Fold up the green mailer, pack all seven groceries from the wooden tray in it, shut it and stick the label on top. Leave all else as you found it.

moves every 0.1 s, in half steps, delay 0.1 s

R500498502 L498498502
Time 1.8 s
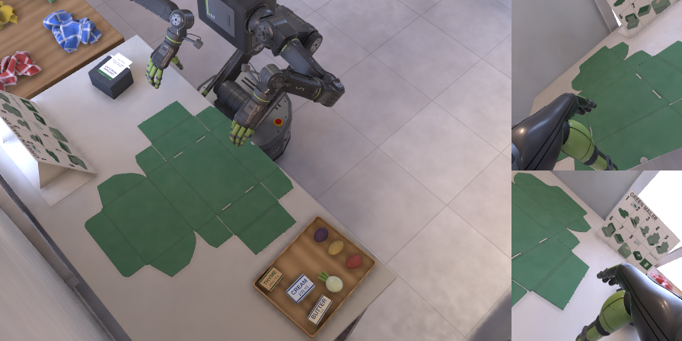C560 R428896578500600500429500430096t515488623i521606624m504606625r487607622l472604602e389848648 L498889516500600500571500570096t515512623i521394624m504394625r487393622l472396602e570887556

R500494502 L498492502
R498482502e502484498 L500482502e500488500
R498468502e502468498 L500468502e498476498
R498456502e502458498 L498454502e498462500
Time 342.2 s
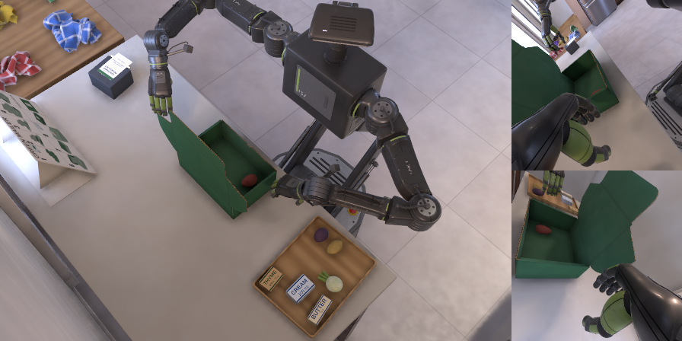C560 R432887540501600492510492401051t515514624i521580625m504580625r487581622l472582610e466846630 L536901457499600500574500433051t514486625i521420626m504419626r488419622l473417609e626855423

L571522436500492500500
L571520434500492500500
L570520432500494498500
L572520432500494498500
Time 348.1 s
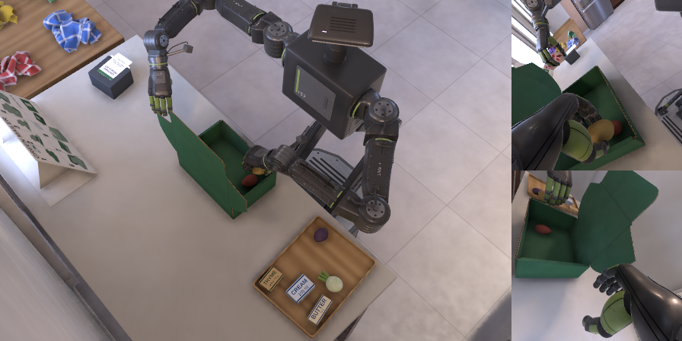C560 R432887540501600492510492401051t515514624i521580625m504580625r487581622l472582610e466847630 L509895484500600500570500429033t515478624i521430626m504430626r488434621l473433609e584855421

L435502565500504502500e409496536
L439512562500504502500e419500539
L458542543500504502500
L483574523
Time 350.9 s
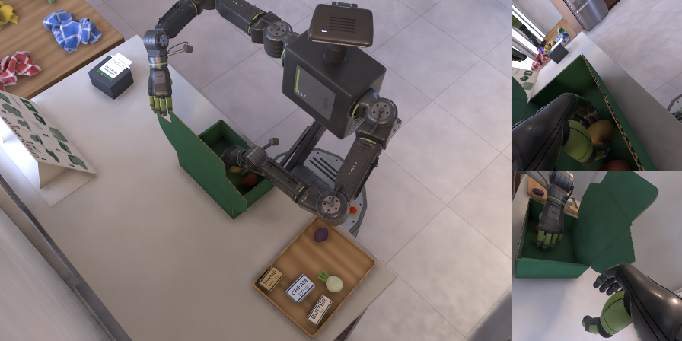C560 R432887540501600492510492401051t515514624i521580625m504580625r487581622l472582610e466847630 L491924501500600500567500426040t515482624i521426626m504426626r488431622l473430609e564870433

Lt500502500i500497500
hold
hold
hold
L502474500m500501500
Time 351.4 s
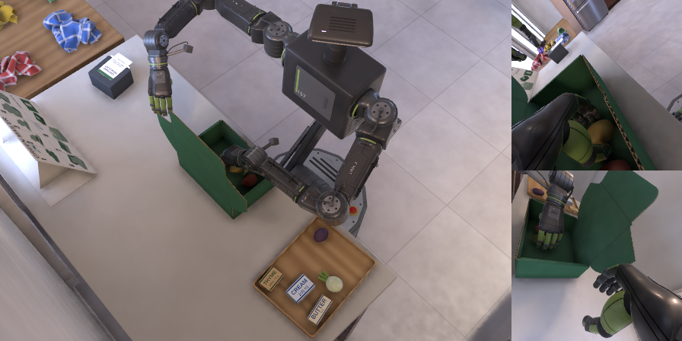C560 R432887540501600492510492401051t515514624i521580625m504580625r487581622l472582610e466847630 L491924501500600500567500426048t515485624i521422626m504422626r488422622l473420609e563870433

L502446500
L502418500
L506404497
L514406488m500499500
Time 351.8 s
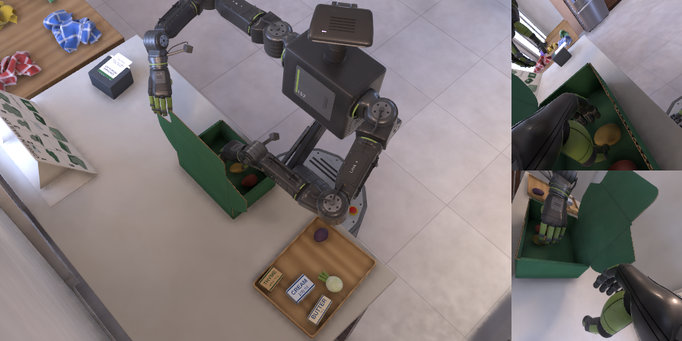C560 R432887540501600492510492401051t515514624i521580625m504580625r487581622l472582610e466847630 L491914501499600500567500426047t515485624i521422626m504422626r488422622l473420609e563865432

L526422474500498498500t500501500i500499500r500499500l500499500
L549454454500494498500e552468470
L569482439500492500500m500499500l500499500e585484460
L576496431500492500500r500499500l500499500e599496462
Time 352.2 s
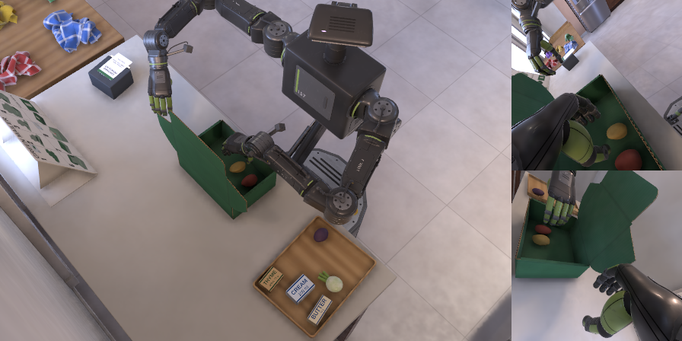C560 R432887540501600492509491401051t515514624i521580625m504580625r487581622l472582610e466847630 L497898495500600500568500427048t515485624i521421626m504422626r488421622l473419609e569856427

L576500429500492500500t500501500i500499500m500499500r500499500l500499500e601500472
L576500429500494500500e606498479
L576498431500494498500t500502500i500499500m500498500r500499500l500499500
L576498431500492498500t500501500i500499500r500499500
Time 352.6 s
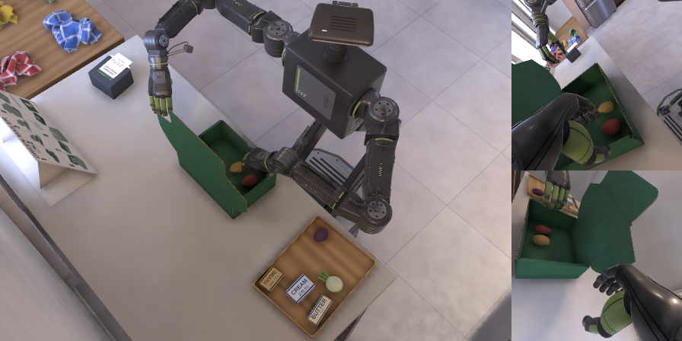C560 R432887540501600492510492401051t515514624i521580625m504580625r487581622l472582610e466846630 L513898480499600500573501431050t515486624i521421626m504421626r488420622l473418609e592855420

L574500430500492500500t500501500l500499500
L573508434500492500500r500499500
L571516438500494498500
L571526438500494498500
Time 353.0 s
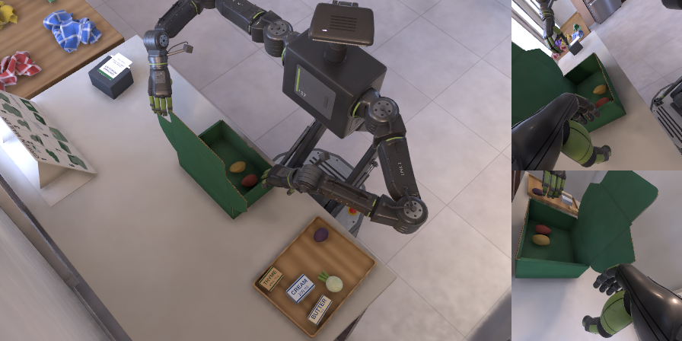C560 R432887540501600492509492401051t515514624i521580625m504580625r487581622l472582610e466846630 L529899465499600500577501436052t515487624i521420626m504419626r487419622l473417609e616855421

L573530436500492500500
L572530432500492500500
L572530430500492498500
L572528432500492498500
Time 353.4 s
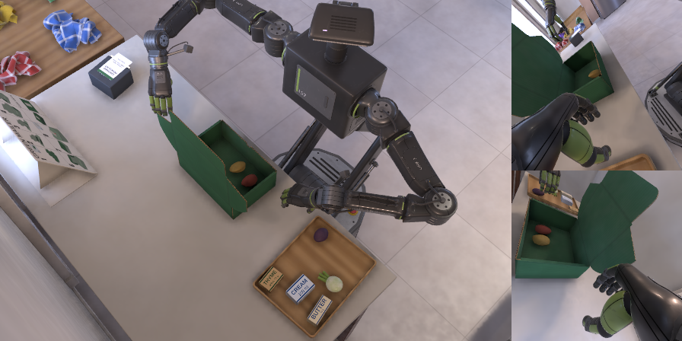C560 R432887540501600492510492401051t515514624i521580625m504580625r487581622l472582610e466846630 L545905452499600500580501440052t515487624i521420626m504419626r487419622l473417609e637853428

L569530437500494500500
L553550451500496500500
L537570466500496498500
L520566483
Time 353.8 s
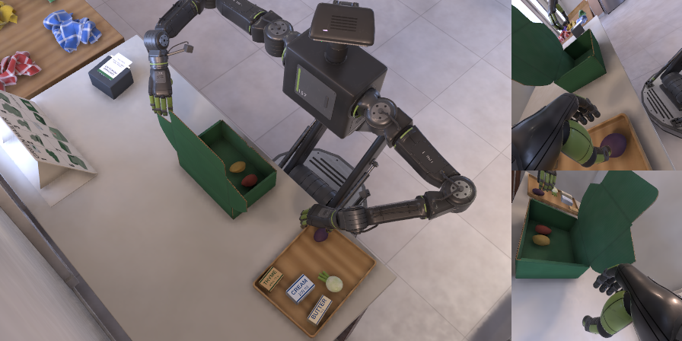C560 R433887540500600492510492401051t515514624i521580625m504580625r487581622l472582610e466846630 L559913439499600500583501444052t515487624i521420626m504419626r487419622l473417609e649850435

L507546493
L500524500
hold
hold
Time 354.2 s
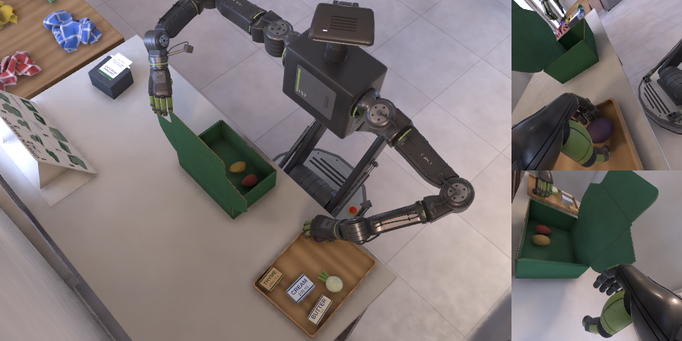C560 R432887540501600492510492401051t515514624i521580625m504580625r487581622l472582610e466846630 L561924436500600500583500445052t515487624i521420626m504419626r487419622l473417609e648852435

hold
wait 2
L498498500
hold
hold
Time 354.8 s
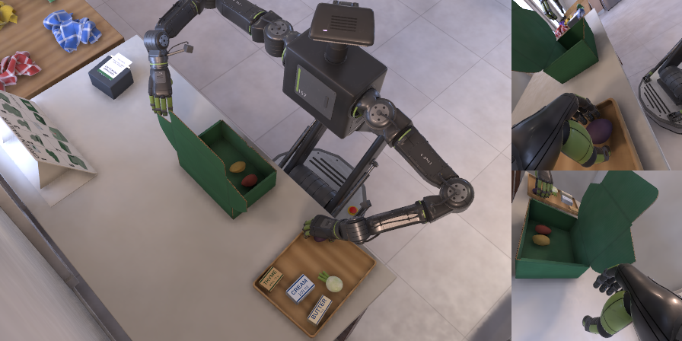C560 R432887540500600492510492401051t515514624i521580625m504580625r487581622l472582610e466846630 L561924436500600500583500445052t515487624i521420626m504419626r487419622l473417609e648852434

hold
Lt500495500i500505500m500506500r500505500l500504500
hold
Lt500495500i500505500m500506500r500505500l500504500
Lt500496500i500506500m500506500r500505500l500504500
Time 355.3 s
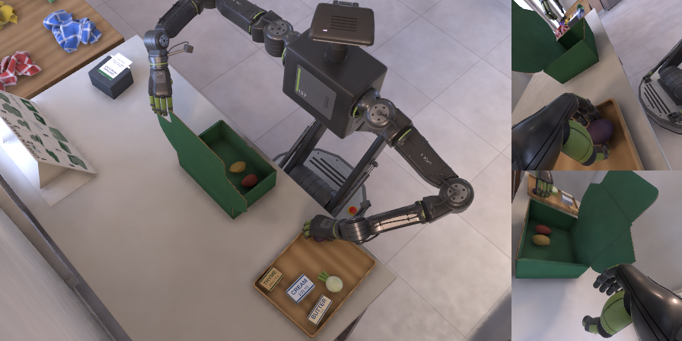C560 R432887540500600492510492401051t515514624i521580625m504580625r487581622l472582610e466846630 L561924436500600500583500445044t515483624i521424626m504424626r487423622l473420609e648852434

Lt500496500i500506500m500506500r500505500l500504500
Lt500496500i500506500m500506500r500505500l500504500
Lt500501500i500503500m500501500r500505500l500504500
Lt500493499i500503499m500502499r500507500l500508500
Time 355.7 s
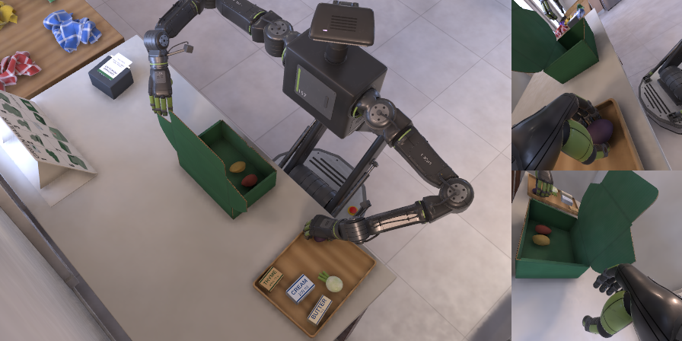C560 R432887540501600492510492401051t515514624i521580625m504580625r487581622l472582610e466846630 L561924436500600500583500445037t515482625i521429626m504429626r488429622l473425609e648852434

Lt501486497i500506498m500503498
Lt501480496i500508498m500505498
Lt501482496r500501500
Li499510498m500506498r500503499l500502500
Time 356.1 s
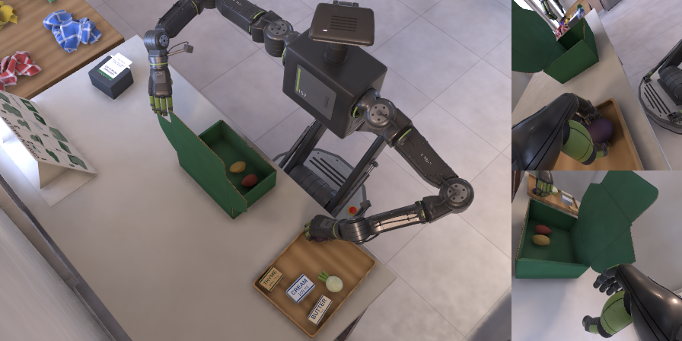C560 R432887540500600492510492401051t515514624i521580625m504580625r487581622l472582610e466846630 L561924436500600500583500445035t515480624i521430625m504429625r487434622l472432609e648852434

hold
hold
L500474500m501506499
L497448505
